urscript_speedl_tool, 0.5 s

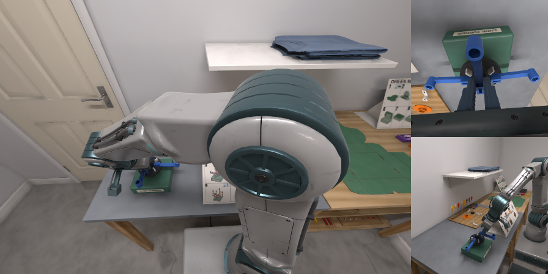R -232 456 315, -1 91 41, -100 1 -4, 12. Base. Camera 616, 0 69 72, 100 0 0

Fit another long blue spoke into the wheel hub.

speedl(in_tool([0.015, 0.002, 0.023, 0.00, 0.00, 0.00]), a=5)
rq_move(240)
set_base([0.000, 0.000, 0.000])
